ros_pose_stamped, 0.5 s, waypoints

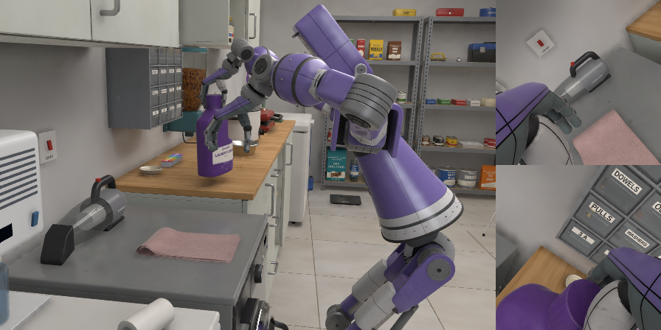R 584 -221 338, 0 0 -100, 100 -3 0, 46, tips 17 10 124, 18 72 126, 2 68 126, -12 60 122. L 418 286 278, -1 0 -100, -100 9 1, 71, tips 15 -4 124, 21 -90 125, 4 -90 125, -12 -91 122. Camera 176 1543 502, 15 -97 -21, -99 -16 2
right_pose: {position: {x: 0.5841, y: -0.2208, z: 0.3378}, orientation: {x: -0.719, y: -0.695, z: 0.002, w: 0.000}}
right_gripper: {position: 0.0456}
right_thumb: {thumb_x: 0.0170, thumb_y: 0.0096, thumb_z: 0.1243}
right_index: {index_x: 0.0183, index_y: 0.0723, index_z: 0.1261}
right_middle: {middle_x: 0.0016, middle_y: 0.0680, middle_z: 0.1263}
right_ring: {ring_x: -0.0123, ring_y: 0.0603, ring_z: 0.1217}
left_pose: {position: {x: 0.4185, y: 0.2856, z: 0.2785}, orientation: {x: 0.673, y: -0.739, z: -0.002, w: 0.002}}
left_gripper: {position: 0.0709}
left_thumb: {thumb_x: 0.0150, thumb_y: -0.0039, thumb_z: 0.1240}
left_index: {index_x: 0.0210, index_y: -0.0899, index_z: 0.1252}
left_middle: {middle_x: 0.0041, middle_y: -0.0897, middle_z: 0.1253}
left_ring: {ring_x: -0.0124, ring_y: -0.0909, ring_z: 0.1216}

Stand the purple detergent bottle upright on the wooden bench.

right_pose: {position: {x: 0.6060, y: -0.3772, z: 0.3461}, orientation: {x: -0.761, y: -0.649, z: 0.004, w: 0.003}}
right_gripper: {position: 0.0308}
right_thumb: {thumb_x: 0.0184, thumb_y: 0.0547, thumb_z: 0.1113}
right_index: {index_x: 0.0196, index_y: 0.0419, index_z: 0.1156}
right_middle: {middle_x: 0.0049, middle_y: 0.0504, middle_z: 0.1191}
left_pose: {position: {x: 0.4625, y: 0.3163, z: 0.1872}, orientation: {x: 0.616, y: -0.788, z: 0.001, w: 0.001}}
left_gripper: {position: 0.0712}
left_thumb: {thumb_x: 0.0151, thumb_y: -0.0036, thumb_z: 0.1240}
left_index: {index_x: 0.0210, index_y: -0.0900, index_z: 0.1251}
left_middle: {middle_x: 0.0041, middle_y: -0.0890, middle_z: 0.1253}
left_ring: {ring_x: -0.0125, ring_y: -0.0907, ring_z: 0.1216}
